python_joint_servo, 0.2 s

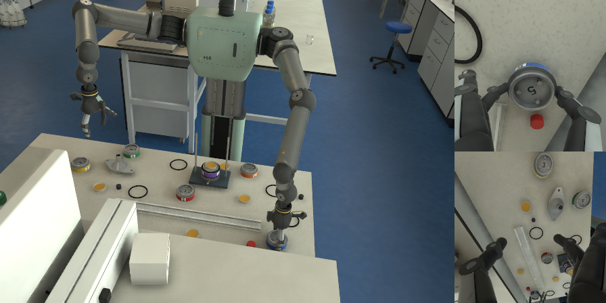R joints 124 64 -132 103 -78 12 -44, 482 -426 310, -2 0 -100, -98 18 2, 80, tips 0 -50 145, 23 103 129, 0 48 146, -23 103 129. L joints 76 24 -125 43 -51 18 -50, 628 343 30, -1 0 -100, 98 19 0, 75, tips 0 50 145, 23 -91 138, 0 -43 147, -23 -91 139. Torso joints 882. Base. Camera 1697 246 1162, -81 -9 -58, -16 98 7
right.servo_j([2.168, 1.110, -2.297, 1.805, -1.354, 0.218, -0.770])
right.gripper.move(0.080)
right.move_thumb(0.000, -0.050, 0.145)
right.move_index(0.023, 0.103, 0.129)
right.move_middle(0.000, 0.048, 0.146)
right.move_ring(-0.023, 0.103, 0.129)
left.servo_j([1.324, 0.424, -2.185, 0.757, -0.885, 0.318, -0.865])
left.gripper.move(0.075)
left.move_thumb(0.000, 0.050, 0.145)
left.move_index(0.023, -0.091, 0.138)
left.move_middle(0.000, -0.043, 0.147)
left.move_ring(-0.023, -0.091, 0.139)
torso.move(0.882)
base.move(0.000, 0.000, 0.000)

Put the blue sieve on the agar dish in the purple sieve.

right.servo_j([2.170, 1.112, -2.297, 1.808, -1.355, 0.217, -0.770])
right.move_index(0.023, 0.102, 0.130)
right.move_middle(0.000, 0.048, 0.147)
right.move_ring(-0.023, 0.102, 0.129)
left.servo_j([1.395, 0.508, -2.142, 0.947, -0.931, 0.231, -0.814])
left.gripper.move(0.060)
left.move_thumb(0.000, 0.027, 0.142)
left.move_index(0.023, -0.088, 0.141)
left.move_middle(0.000, -0.011, 0.140)
left.move_ring(-0.023, -0.088, 0.141)
